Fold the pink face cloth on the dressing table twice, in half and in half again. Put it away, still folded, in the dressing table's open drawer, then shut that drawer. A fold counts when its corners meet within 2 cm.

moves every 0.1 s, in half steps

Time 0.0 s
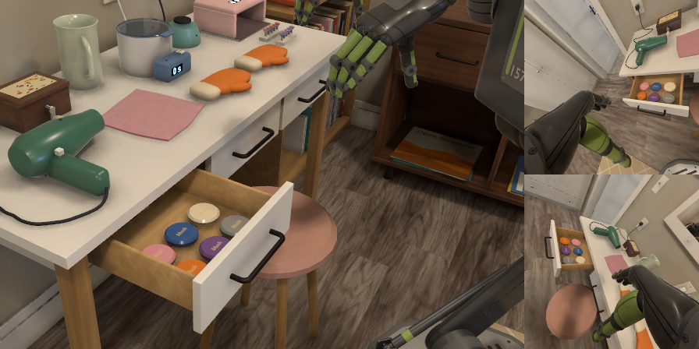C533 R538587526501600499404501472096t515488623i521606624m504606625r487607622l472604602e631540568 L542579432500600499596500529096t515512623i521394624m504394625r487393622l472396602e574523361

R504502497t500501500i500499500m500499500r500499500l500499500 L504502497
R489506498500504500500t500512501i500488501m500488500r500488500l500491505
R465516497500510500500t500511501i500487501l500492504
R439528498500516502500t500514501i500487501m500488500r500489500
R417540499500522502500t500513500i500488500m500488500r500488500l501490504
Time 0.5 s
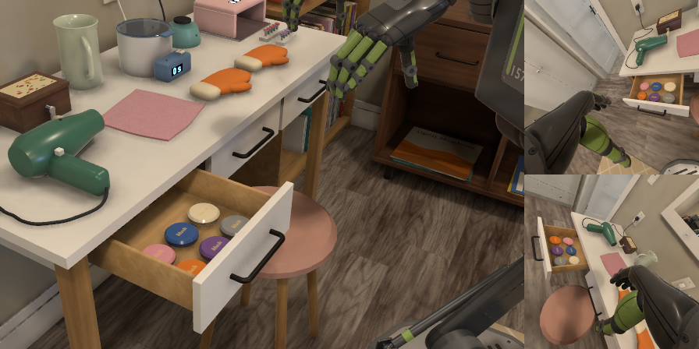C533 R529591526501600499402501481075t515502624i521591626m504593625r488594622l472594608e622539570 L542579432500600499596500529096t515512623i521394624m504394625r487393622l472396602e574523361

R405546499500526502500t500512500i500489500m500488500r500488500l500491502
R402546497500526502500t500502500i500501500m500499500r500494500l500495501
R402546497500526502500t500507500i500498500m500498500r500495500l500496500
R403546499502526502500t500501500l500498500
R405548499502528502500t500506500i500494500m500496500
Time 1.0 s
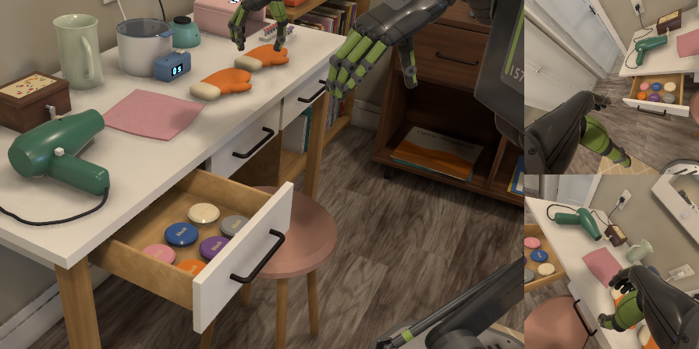C533 R501603527501600500400501505057t515512624i521583626m504585625r488582622l473584609e591550573 L542579432500600499596500529096t515512623i521394624m504394625r487393622l472396602e574523361

R405548499500528502500t500501500i500498500m500496500
R403548499500526502500t500504500i500499500m500499500
R403546499502526502500t500499500m500498500
R403544499502526502500e403578441
R405544499502526502500
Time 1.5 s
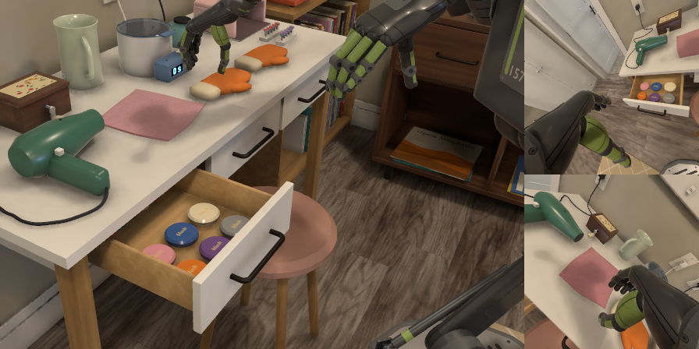C533 R474615527500600499404500529053t515513625i521581626m504582626r488582622l473584610e566572564 L542579432500600499596500529096t515512623i521394624m504394625r487393622l472396602e574523361

R403542499502518502500
R402542497502508502500
R403540499
R403538499
R431526499
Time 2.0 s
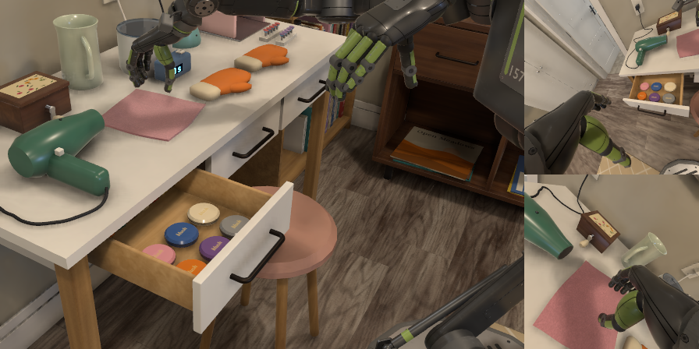C533 R446626526501600499406501534053t515513624i521581626m504581626r488582622l473584610e547583544 L542579432500600499596500529096t515512623i521394624m504394625r487393622l472396602e574523361

R473510498
hold
hold
R506502499
R506520499
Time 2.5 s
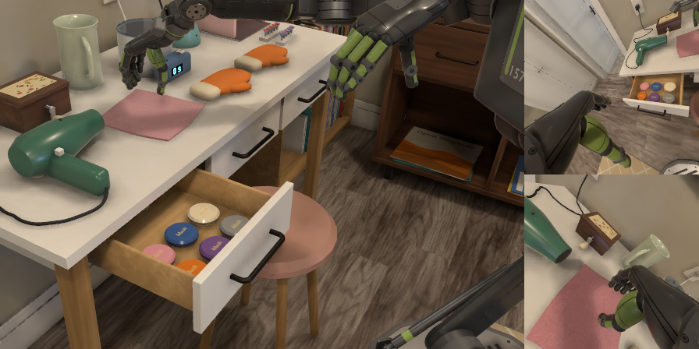C533 R444628527499600500406499534053t515513624i521581626m504581626r488582622l473584610e544583541 L542579432500600499596500529096t515512623i521394624m504394625r487393622l472396602e574523361

R506540499500502500500
R506548501
R508546501
R508536499
R508528499
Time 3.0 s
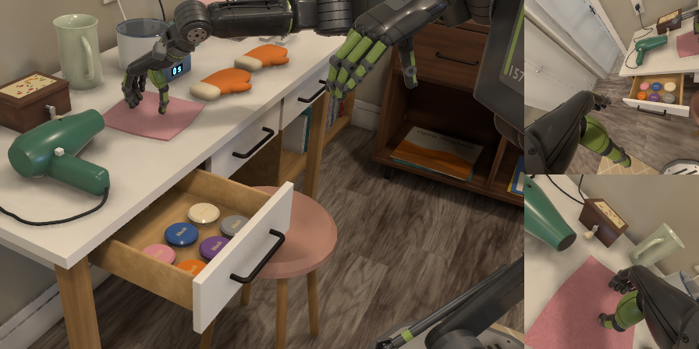C533 R445639527500600500406500535053t515513624i521581626m504581626r488582622l473584610e545588540 L542579432500600499596500529096t515512623i521394624m504394625r487393622l472396602e574523361

R508514497
hold
hold
R506504499t500499500
hold
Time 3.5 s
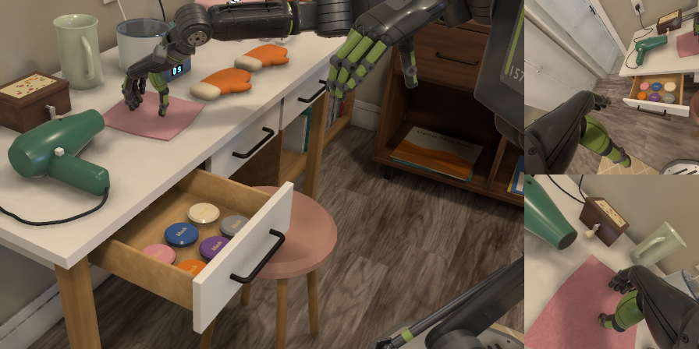C533 R445640527499600500406499535053t515513624i521581626m504581625r488582622l473584610e545588539 L542579432500600499596500529096t515512623i521394624m504394625r487393622l472396602e574523361

hold
R515502494500502500500
R524502486
R537502478500504500500i500500499
R548500472500508500500
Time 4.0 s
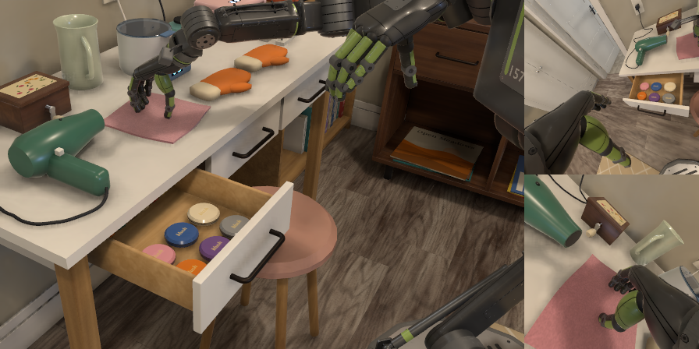C533 R449640524499600500407499537053t515513624i521581625m504581625r488582622l473584610e547589542 L542579432500600499596500529096t515512623i521394624m504394625r487393622l472396602e574523361

R555502467500508500500t501498500e505502507
R555502467500508498500
R553500467500508498500i500500501
R553500467500508500500
R554502469500508500500t500498500
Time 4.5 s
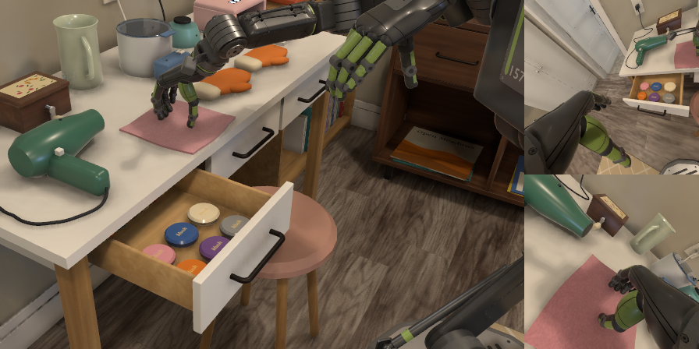C533 R463640516498600500410498545054t515512624i521581626m504581625r488582622l473584610e552589548 L542579432500600499596500529096t515512623i521394624m504394625r487393622l472396602e574523361

R550500470500508498500
R539500476
R524500484
R511494492
R504484499
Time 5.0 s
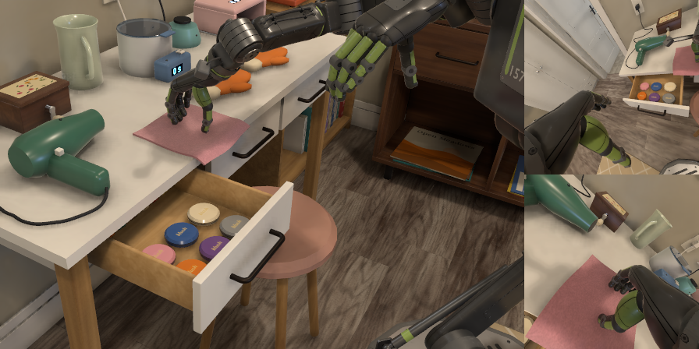C533 R469639512499600500412499547055t515511624i521581626m504581625r488582622l473584610e554589549 L542579432500600499596500529096t515512623i521394624m504394625r487393622l472396602e574523361

R487472508500500498500
R470468517499500496500t500501500
R455474523497500496500
R453484526497500494500
R472492515
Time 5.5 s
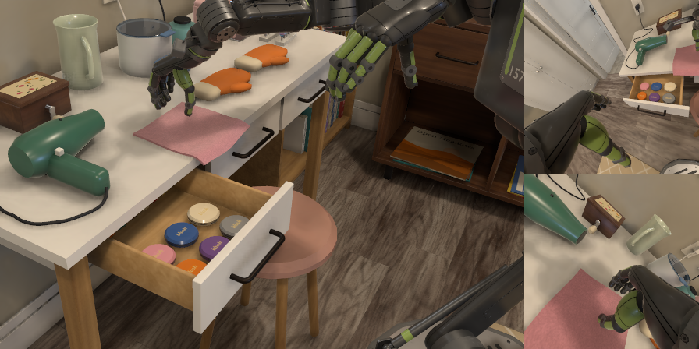C533 R459633518504600499412504547055t515512624i521581626m504581625r488582622l473584610e550587546 L542579432500600499596500529096t515512623i521394624m504394625r487393622l472396602e574523361

R492496503
hold
hold
R497512505t500501500r500498500l500498500
R489524508500502500500t500506500i500497500m500498500
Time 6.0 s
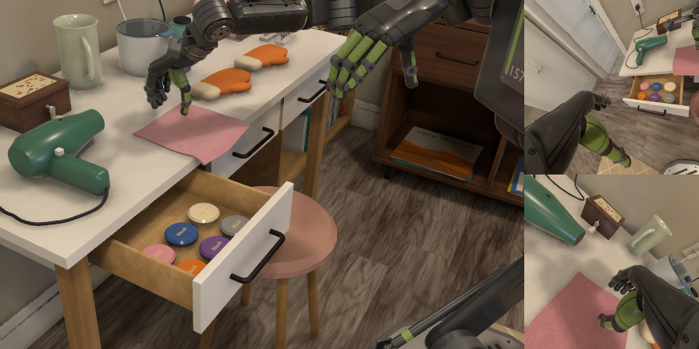C533 R458634518503600499412504547054t515512624i521581626m504581625r488581622l473584610e549587544 L542579432500600499596500529096t515512623i521394624m504394625r487393622l472396602e574523361

R491528506t500501500i500500499m500499500
R498524502t500505500i500497500m500498500
R504522499t500499500i500499500m500499500
R506518499i500499500
R506512497
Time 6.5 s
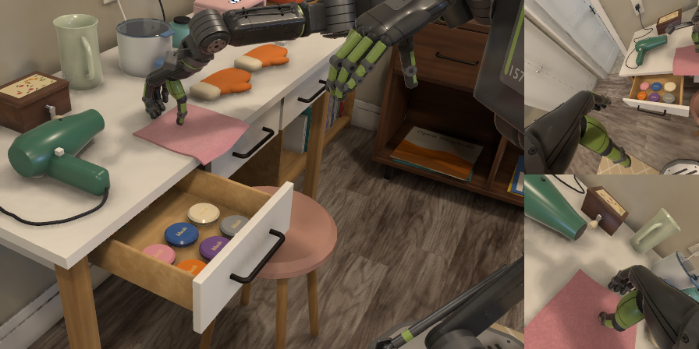C533 R456640519503600498412504548049t515515624i521578625m504579625r488580622l473582610e548590543 L542579432500600499596500529096t515512623i521394624m504394625r487393622l472396602e574523361

Ri500501500
hold
hold
R504502499t500505500i500495500m500495500r500495500l500496500
hold
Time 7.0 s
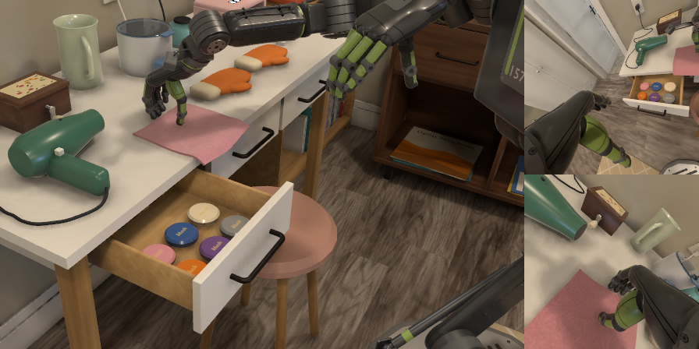C533 R456640519503600498412504548048t515515624i521578625m504578625r488579622l473581610e548590543 L542579432500600499596500529096t515512623i521394624m504394625r487393622l472396602e574523361

Ri500495500m500495500r500495500
Rt500504500i500495500m500495500r500495500l500496500
Rt500504500i500495500m500495500r500495500
Rt500504500i500495500m500495500r500495500l500497500
Rt500505500i500495500m500495500r500494500l500496500
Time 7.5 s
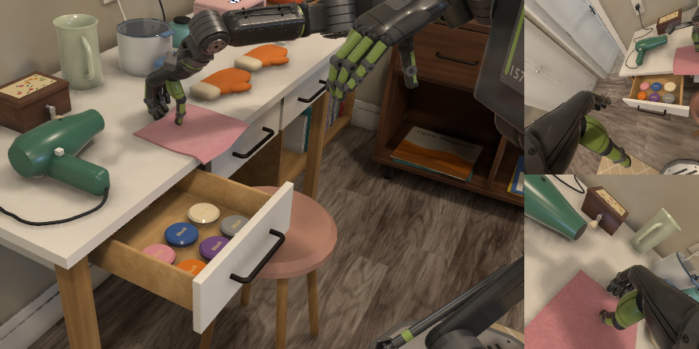C533 R456640519504600498412504548035t515519625i521569625m504569625r488570622l472575610e548590543 L542579432500600499596500529096t515512623i521394624m504394625r487393622l472396602e574523361

Rt500505500i500495500m500495500r500494500l500496500
Rt500506500i500495500m500495500r500494500l500496500
Rt500506500i500495500m500495500r500494500l500495500
Rt500507500i500495500m500495500r500494500l500495500
Rt500507500i500495500m500495500r500494500l500495500
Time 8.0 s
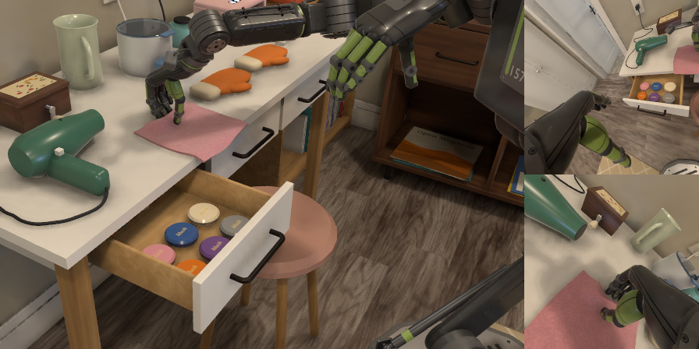C533 R456640519504600498412504548023t515524625i521562626m504561626r488560622l472567610e548590543 L542579432500600499596500529096t515512623i521394624m504394625r487393622l472396602e574523361

Rt500508500i500495500m500495500r500494500l500494500
Rt500508499i500494500m500494500r500494500l500494500
Rt501509499i500494500m500494500r500494500l500494500
Rt501509499i500494500m500494500r500494500l500494500
Ri500494500m500494500r500494499l500494500
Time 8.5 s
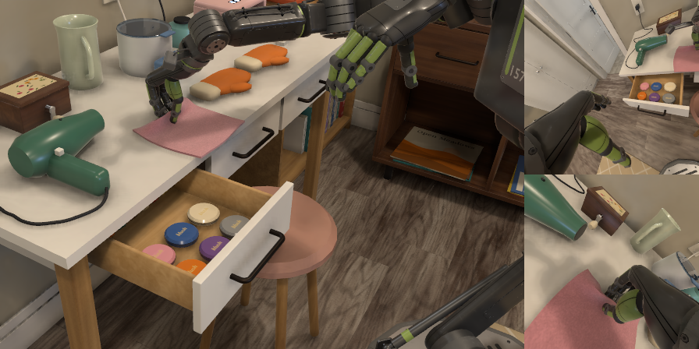C533 R456640519504600498412504548007t515532625i521554626m504554626r487552622l472559610e548590543 L542579432500600499596500529096t515512623i521394624m504394625r487393622l472396602e574523361

Rt500507500i500494499m500494500r500495499l501494500
Rt500503499m500496499l501493500
Rt501509498i500495498l500493499
R506504499t501514496i499492497m500496497
Rt502517495i499491497m500495497
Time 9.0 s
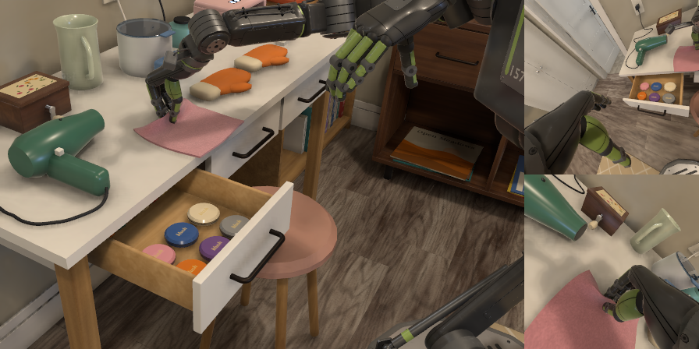C533 R456640519503600498412504548002t515534625i521551626m504550626r487547621l472549609e548590543 L542579432500600499596500529096t515512623i521394624m504394625r487393622l472396602e574523361

hold
hold
Rm501496498
hold
hold
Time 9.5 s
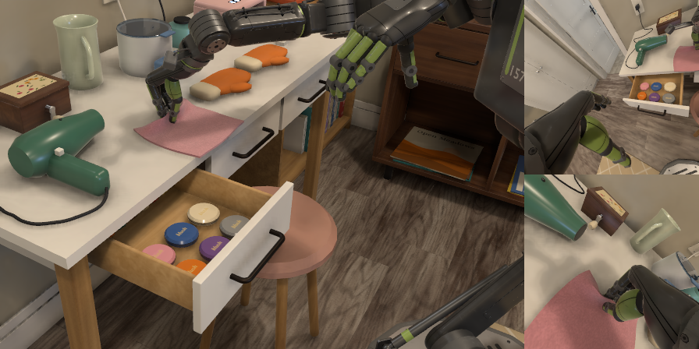C533 R456640519503600498412504548001t515534625i521550626m504549625r487547621l472549609e548590543 L542579432500600499596500529096t515512623i521394624m504394625r487393622l472396602e574523361

R508490497503500506500
R511474494506500511500
R519460491509500519500
R524450488512500522500
R530454485514498526500e511490517
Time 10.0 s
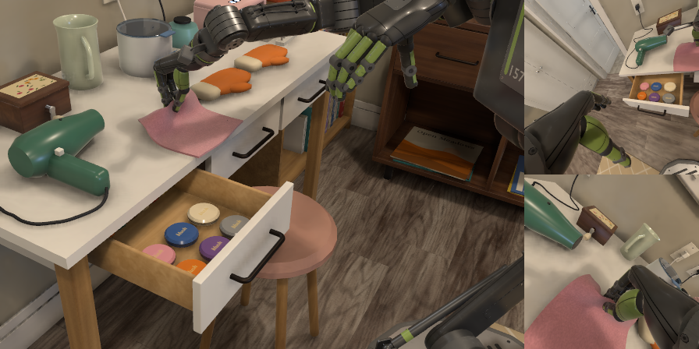C533 R459631518489599506413487547001t515534625i521550626m504549625r487547621l472549609e552588547 L542579432500600499596500529096t515512623i521394624m504394625r487393622l472396602e574523361

R534464482517496528500
R533476480517494530500
R533488480515494530500
R530498483515492528500
R528506485515492528500
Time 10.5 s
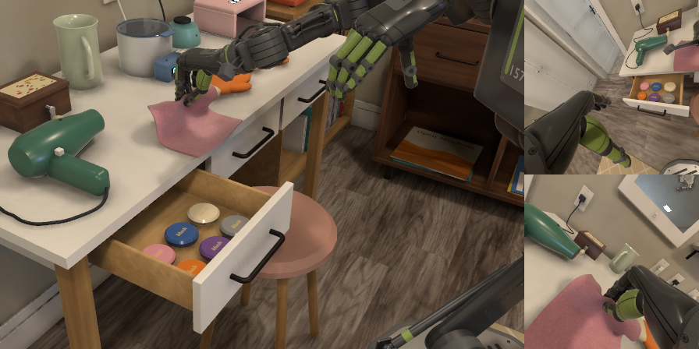C533 R466627514461590518418457538000t515534625i521550626m504549625r487547621l472549609e558588553 L542579432500600499596500529096t515512623i521394624m504394625r487393622l472396602e574523361

R528514487515494530500
R528522487513494530500
R528528487513494530500
R526532488515494530500
R526532488513496530500
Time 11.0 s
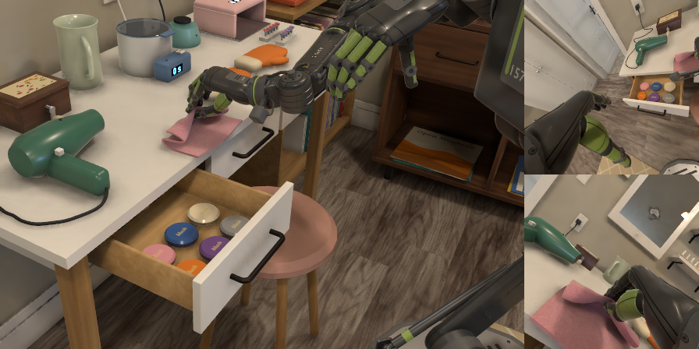C533 R472633512437573526432432527000t515535625i521550626m504549626r487547621l472549609e563594554 L542579432500600499596500529096t515512623i521394624m504394625r487393622l472396602e574523361

R525530490513498530500
R517520493509498519500
hold
R502498498500500502500
hold
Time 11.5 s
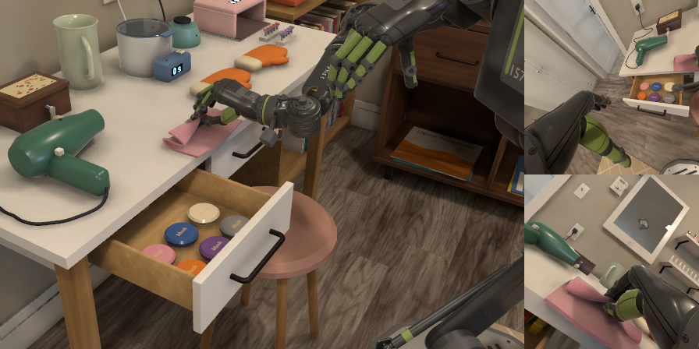C533 R474635511429564528440423524000t515535625i521551626m504550626r487547621l472549609e564599552 L542579432500600499596500529096t515512623i521394624m504394625r487393622l472396602e574523361

hold
hold
hold
R506500497
hold
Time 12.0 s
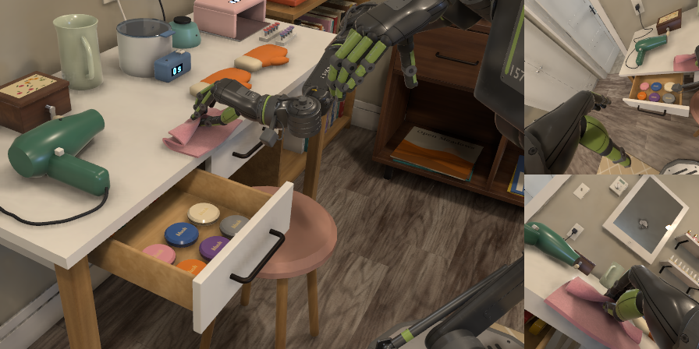C533 R474635511429564528440423524000t515535625i521551626m504550626r487547621l472549609e564599552 L542579432500600499596500529096t515512623i521394624m504394625r487393622l472396602e574523361

hold
R504500497
hold
hold
Rt501513496i499494497m500498498r500502501l500502501
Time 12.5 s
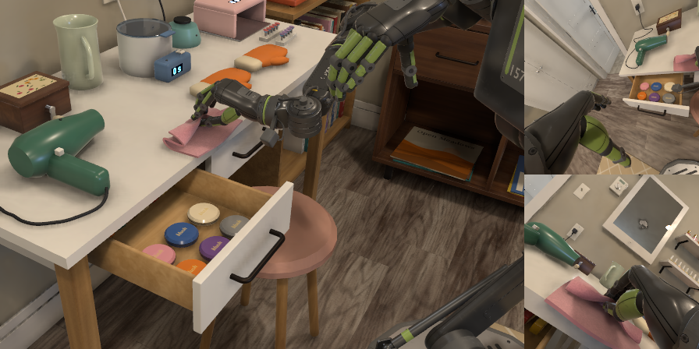C533 R474635511429564528440423524000t515535625i521551626m504550626r487547621l472549609e564599552 L542579432500600499596500529096t515512623i521394624m504394625r487393622l472396602e574523361

Rt501504498i500505501m500506500r499509501l499509501
Rt500495499i500513500m500515500r499516501l499515501
Rt500492500m501513500r500517500l500517500
Rt500491500i500516498m500512500l501510500
Rt500495500i500509499m500506500r501507499l501507499
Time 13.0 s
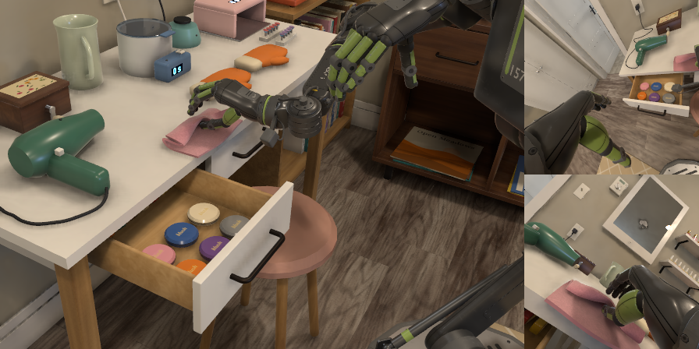C533 R474635511429564528440423524024t515527624i521566625m504566625r487566622l472567610e564599552 L542579432500600499596500529096t515512623i521394624m504394625r487393622l472396602e574523361

Ri500504500
hold
R508500497
R513500494
R523500490
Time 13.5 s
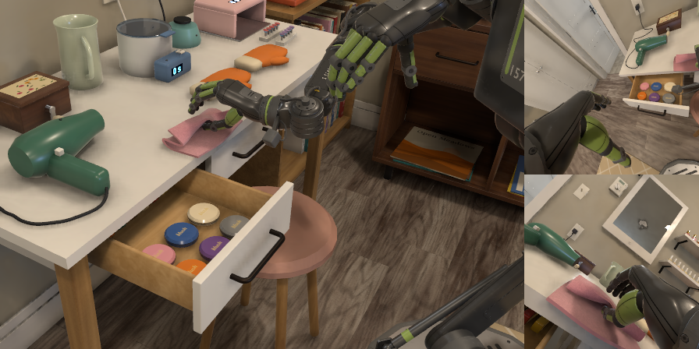C533 R476635510429564528440423524026t515526624i521568626m504568625r488568621l472569609e565599552 L542579432500600499596500529096t515512623i521394624m504394625r487393622l472396602e574523361

R530500487
R534500486
R534500484e498498500
R534500484
R534498484
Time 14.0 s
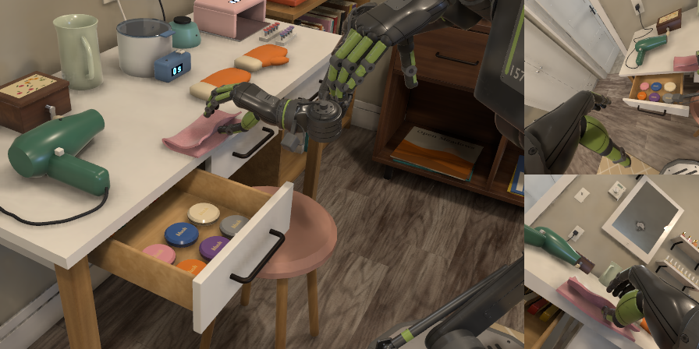C533 R484635507429564528440423524026t515526624i521568626m504568625r488568621l472569609e566600553 L542579432500600499596500529096t515512623i521394624m504394625r487393622l472396602e574523361

R534494486499498496500
R532482487497492492500
R524468488495484485500
R517458489495478479500
R506462489496474476500
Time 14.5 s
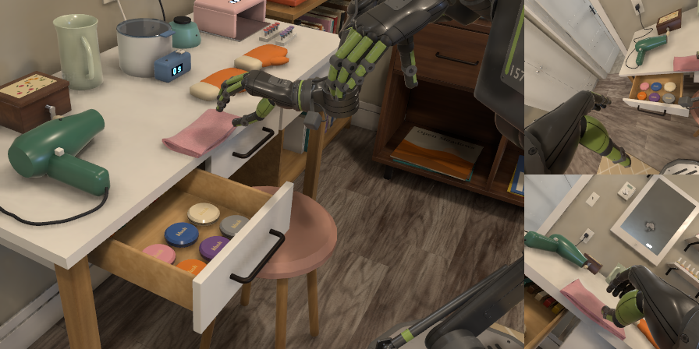C533 R490629504434572519430431519026t515526624i521568626m504568625r488568621l472569609e568592558 L542579432500600499596500529096t515512623i521394624m504394625r487393622l472396602e574523361

R498476490498470476500
R490486489500468476500
R486490490500468478500
R484490490500468478500
R484490490502468477500
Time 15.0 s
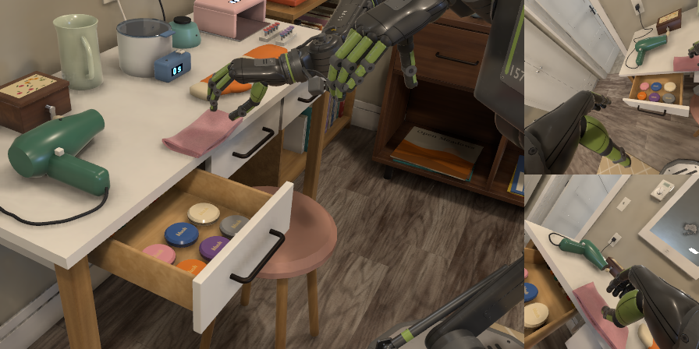C533 R488626501449586502414449496026t515526624i521568626m504568625r488568621l472569609e571577566 L542579432500600499596500529096t515512623i521394624m504394625r487393622l472396602e574523361

R484490488502470477500
R484492488500470478500
R484492488500468478500
R484492488500468478500
R488494490499476484500
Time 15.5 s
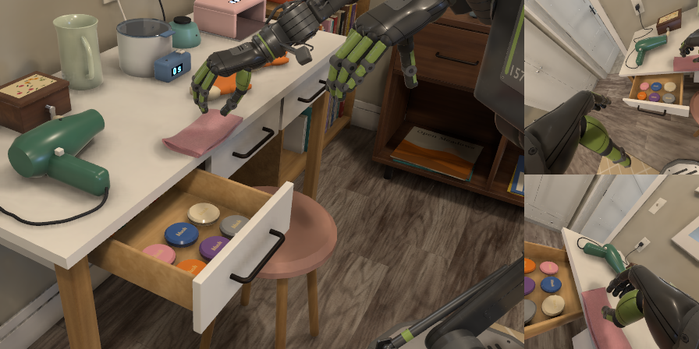C533 R483624498469595491410468470026t515526624i521568626m504568625r488568621l472569609e571571566 L542579432500600499596500529096t515512623i521394624m504394625r487393622l472396602e574523361

R497498492499488492500
hold
hold
hold
hold
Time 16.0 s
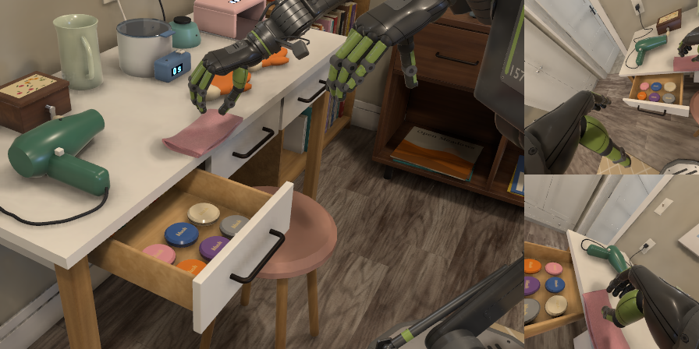C533 R483623497473596489411471465026t515526624i521568626m504568625r488568621l472569609e570571566 L542579432500600499596500529096t515512623i521394624m504394625r487393622l472396602e574523361

hold
R506504497
hold
hold
hold
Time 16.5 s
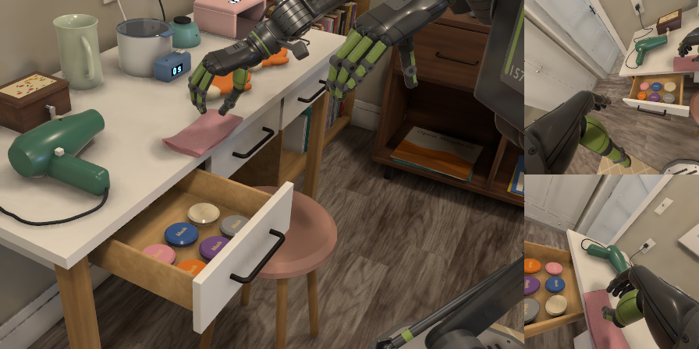C533 R483623497473596489411471465026t515526624i521568626m504568625r488568621l472569609e570571566 L542579432500600499596500529096t515512623i521394624m504394625r487393622l472396602e574523361

R501504496504492497500t500488500i500512500m500512500r500512500l501510500
R497508492507484495500
R491510491509478491500l501509500
R489512492510472488500r500503500l500505500
R486510490512470488500
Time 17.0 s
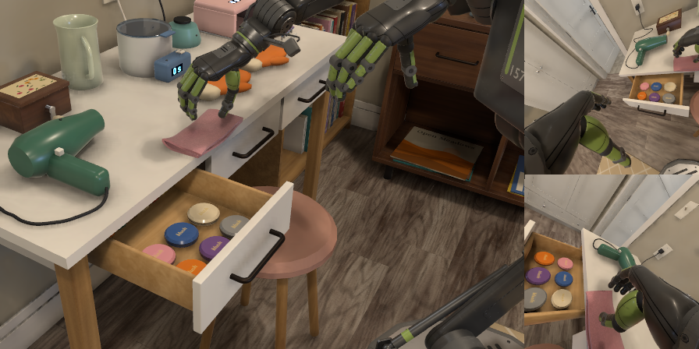C533 R480625496481598491416479450050t515515624i521579626m504579625r488580621l473580609e567572564 L542579432500600499596500529096t515512623i521394624m504394625r487393622l472396602e574523361

R486510490512470486500
R486510490512468486500
R486510490512468488500
R488510490512468488500
R488510490512468488500
